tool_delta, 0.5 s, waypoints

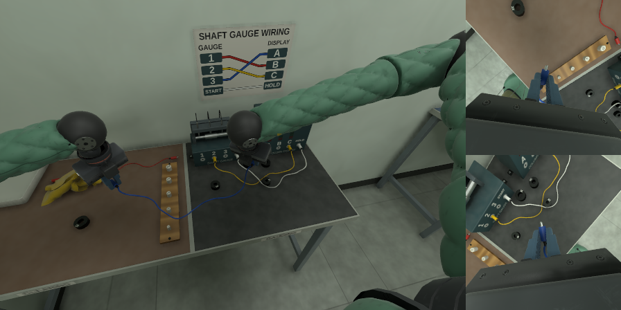R 70 485 466, 20 91 37, 88 0 -47, 13. L -352 483 373, -12 99 8, 60 0 80, 12. Base. Camera 735, 0 70 71, 100 0 0

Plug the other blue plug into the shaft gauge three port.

R590566536517500464487 L397662485494500539488 B500500500
